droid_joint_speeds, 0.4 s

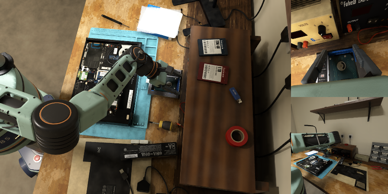R joints -25 88 63 94 -146 62 -77, 379 634 30, 54 52 -66, 69 -73 0, 69. Torso joints 152. Camera 674 284 962, -33 21 -92, 61 79 -4

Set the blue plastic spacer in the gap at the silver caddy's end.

[0.00, -0.01, -0.01, 0.05, -0.01, 0.04, 0.03, 0.25, 0.000]
